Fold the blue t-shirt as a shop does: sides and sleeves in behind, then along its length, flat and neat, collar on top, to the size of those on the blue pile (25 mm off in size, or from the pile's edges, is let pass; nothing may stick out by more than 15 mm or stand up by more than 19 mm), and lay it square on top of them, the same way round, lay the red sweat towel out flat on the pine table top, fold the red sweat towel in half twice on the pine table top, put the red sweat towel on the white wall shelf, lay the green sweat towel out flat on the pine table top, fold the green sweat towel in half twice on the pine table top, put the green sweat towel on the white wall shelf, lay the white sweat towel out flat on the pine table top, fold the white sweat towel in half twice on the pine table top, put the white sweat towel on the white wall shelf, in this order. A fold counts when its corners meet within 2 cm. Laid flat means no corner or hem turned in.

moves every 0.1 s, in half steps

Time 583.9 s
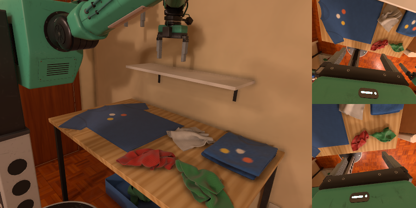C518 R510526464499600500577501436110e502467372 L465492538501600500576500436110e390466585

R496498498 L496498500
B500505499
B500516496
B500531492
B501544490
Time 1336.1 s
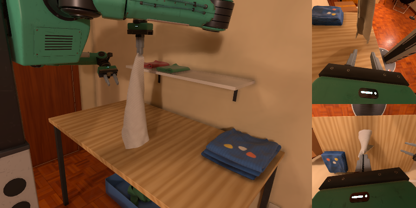C518 R476524494501600500417501556002e540483428 L437571545546558432416504446042e322539556

hold
hold
hold
hold
hold
hold
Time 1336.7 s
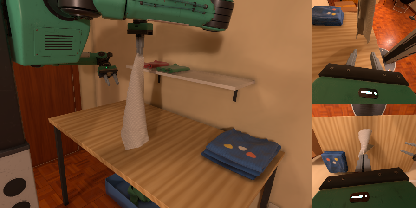C518 R476524494501600500417501556002e540483428 L437571545546558432416504446042e322539556

hold
hold
hold
hold
hold
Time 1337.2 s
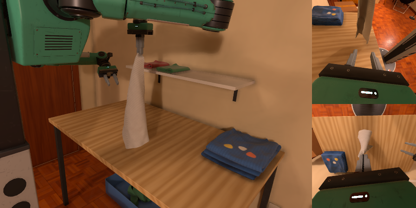C518 R476524494501600500417501556002e540483428 L437571545546558432416504446042e322539556

hold
hold
hold
hold
hold
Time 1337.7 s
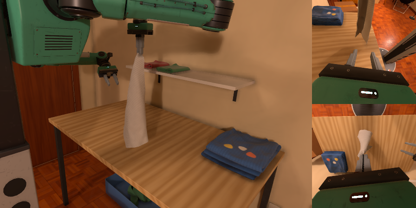C518 R476524494501600500417501556002e540483428 L437571545546558432416504446042e322539556

hold
hold
hold
hold
hold
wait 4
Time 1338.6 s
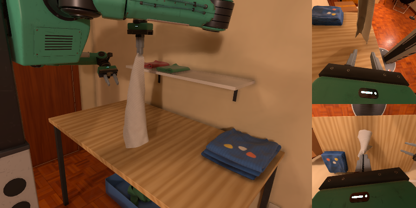C518 R476524494501600500417501556002e540483428 L437571545546558432416504446042e322539556

hold
hold
hold
hold
hold
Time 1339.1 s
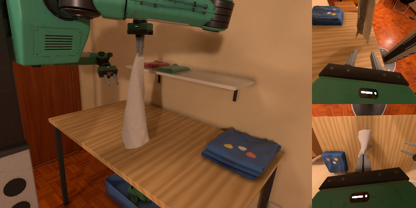C518 R476524494501600500417501556002e540483428 L437571545546558432416504446042e322539556

hold
hold
hold
hold
hold
L509496489498500499506
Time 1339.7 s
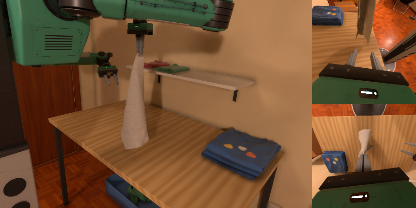C518 R476524494501600500417501556002e540483428 L437571545546558432416504446042e322539556

L520494478496500498500
L531492468495500498500
L540488459495498498500
L544488454492498499500
L543488456492500499500
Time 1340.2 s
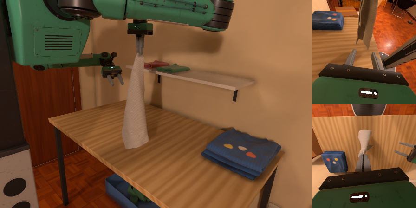C518 R476524494501600500417501556002e540483428 L446569537547553430416503446048e328544555

L543488457493500497500
L545488456493500497500
L544488458493500497500
L543488457493500497500
L543488456493498497500
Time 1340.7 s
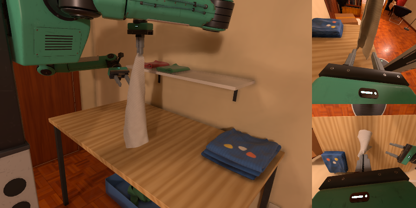C518 R476524494501600500417501556002e540483428 L458567526548546426416501446048e339550552

L543488457495498498500
L535490465495500498500
L522492475
L510496487
hold
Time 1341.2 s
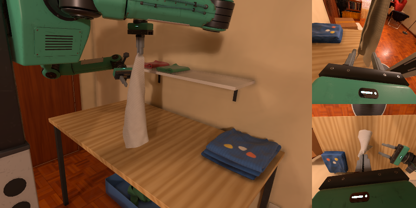C518 R476524494500600500417501556002e540483428 L466565518549543424416500445048e347553549

hold
hold
hold
hold
hold
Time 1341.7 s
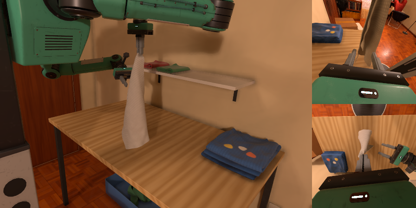C518 R476524494501600500417501556002e540483428 L466565518549543424416500445048e347553549

hold
hold
hold
L502500495
L507502490
L511506485
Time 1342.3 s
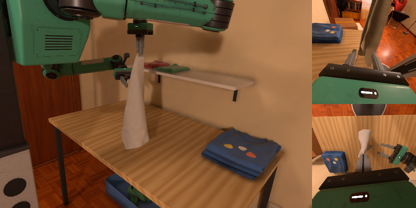C518 R476524494501600500417501556002e540483428 L467565517549543424416500445048e347554549

L512508483
L512508481
L513508480
L513508480
L512508481
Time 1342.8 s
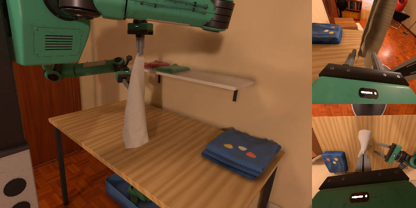C518 R476524494501600500417501556002e540483428 L471568512549543424416500445048e351556547

L512508481
L512508481
L511510479
L509508480
L507506484
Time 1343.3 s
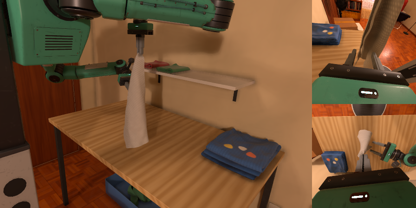C518 R476524494501600500417501556002e540483428 L474571507549543424416500445048e354558544

L506504487
hold
hold
hold
hold
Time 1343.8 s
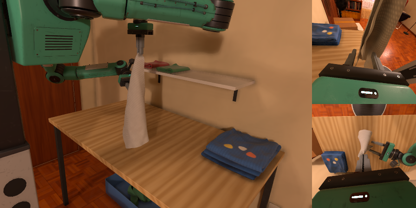C518 R476524494500600500417501556002e540483428 L475571506549543424416500445048e355558544

hold
hold
hold
hold
hold
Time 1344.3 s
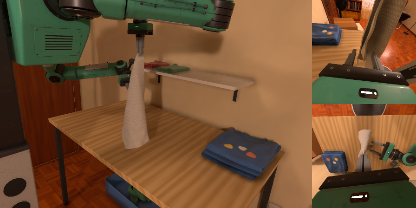C518 R476524494500600500417501556002e540483428 L475571506549543424416500445048e355558544

hold
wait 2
L499500497500500500492
hold
L498498499500500500492
hold
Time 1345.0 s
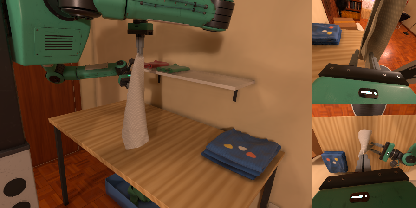C518 R476524494500600500417501556002e540483428 L475571506549543424416500445032e355558544

L498498499501500498492
hold
L497498497500500500492
hold
L498498499500500500493
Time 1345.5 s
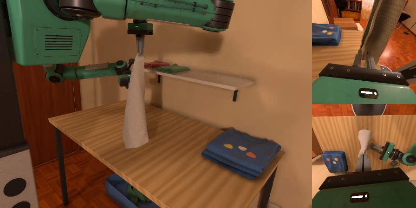C518 R476524494500600500417501556002e540483428 L475571506549542424416500445008e355558543

hold
L498498499500500500497
hold
L499500497500500500497
hold
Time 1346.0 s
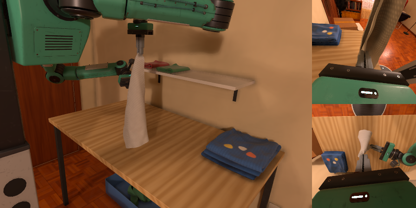C518 R476524494501600500417501556002e540483428 L475571506549542424416500445003e355558543

hold
hold
hold
hold
hold
hold
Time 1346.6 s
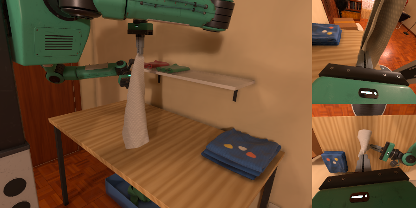C518 R476524494500600500417501556002e540483428 L475571506549542424416500445003e355558543

hold
hold
hold
hold
hold
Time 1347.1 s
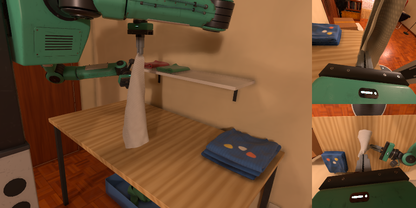C518 R476524494500600500417501556002e540483428 L475571506549542424416500445003e355558543

R499500497500506500500 L491494505504498502500
R499500497500514500500 L483488510508498506500
R496502498500522500500e503496497 L475482517513498510500
R496502498500530500500 L469480521514496513500e485476539
R498502499500532500500 L466478522516496513500
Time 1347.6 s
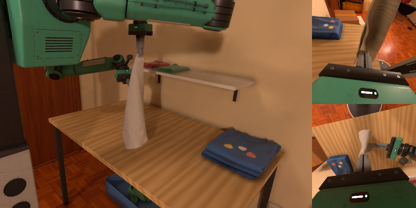C518 R476524494500600500429501571002e541482428 L469568511548554430418499443003e352555549

R498504499500532500500 L466476522516496513500
R497506497500532500500 L467478521516496513500
R499504497502534501500 L467478521518496514500
R499504497502534501500 L470476520518498514500
R499506497500532500500 L470476518516498513500
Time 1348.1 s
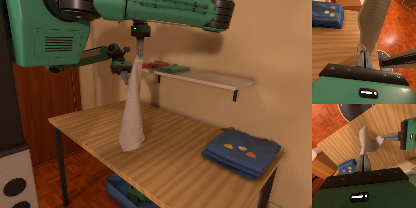C518 R476526494500600500454500589002e541483427 L461562517542570442420498440003e348546558

R499506497500532500500 L470478520516496513500
R499506497500534500500 L468476519518496514500
R497506497500534500500 L469474517518496514500
R497508497500532500500 L471474516518496514500
R499508497500532500500 L471474516515496515500
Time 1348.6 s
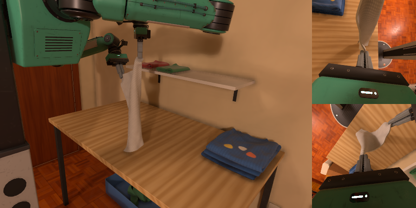C518 R476529494500600500483500599002e541485427 L453556522534583456423498436003e347538564

R499510497500532500500 L469474515515496515500
R499510497500534500500 L469472515518496514500
R499510497500532500500 L471474516518496514500
R499510497500532500500 L471474516518494514500
R499510497500532500500 L472474514518494514500
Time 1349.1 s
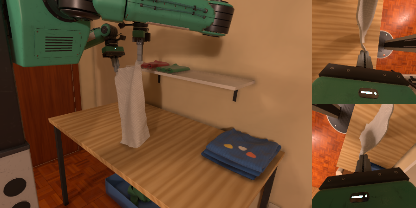C518 R476532494500600499515501599002e541487427 L445549527524593472426498432003e349531570

R498508499501534498500 L475474513518496514500
R498508499501534498500 L475476513515496515500
R499508497500532500500 L476478511515496515500
R499508497502532501500 L477478512516496513500e518464519
R499508497502534501500 L479480513516498513500e516450524
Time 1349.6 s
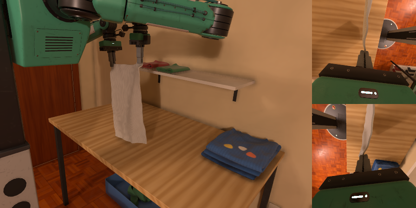C518 R476534494500600500544500590002e540489427 L439543531512598487429499430003e353523574

R499506497500534500500 L479480513516498513500e513444525
R499506497500532500500 L480482511514496513500e515446522
R499506497500530500500 L481482509512496512500e515448520
R499504497500526500500 L484486506510498511500e515456515
R499502497500520500500 L489490506509498508500e510466511
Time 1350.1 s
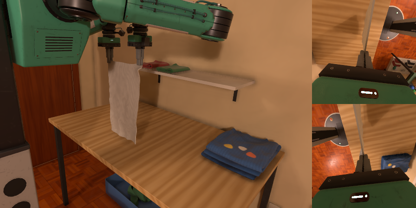C518 R476536494500600500567500574002e540491427 L434539534501600499430500428003e356509580

hold
hold
hold
hold
L498498499
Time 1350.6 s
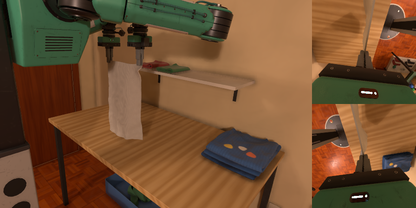C518 R476537494499600500569501572002e540491427 L434539534500600500431500428003e357507581

hold
hold
hold
hold
hold
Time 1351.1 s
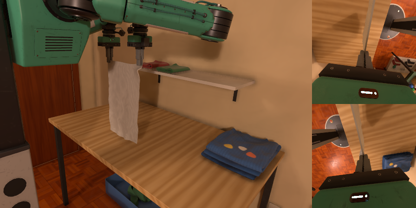C518 R476537494499600500569501572002e540491427 L434539534500600500431500428003e357507581

hold
hold
hold
hold
hold
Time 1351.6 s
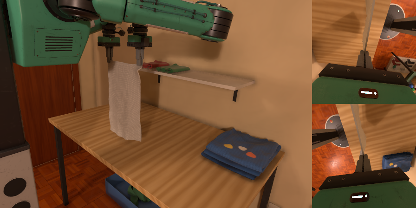C518 R476537494499600500569501572002e540491427 L434539534500600500431500428003e357507581

hold
hold
hold
hold
hold
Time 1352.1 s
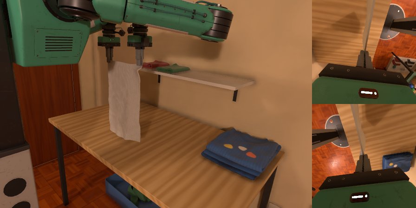C518 R476537494499600500569501572002e540491427 L434539534500600500431500428003e357507581

hold
hold
hold
B499500500
B491500500
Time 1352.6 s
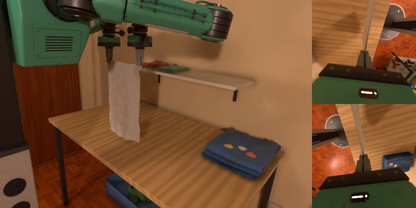C518 R476537494499600500569501572002e540491427 L434539534500600500431500428003e357507581

B477500500
B463500500
B453500500
R492494488501500498500 B444500500
B442500500
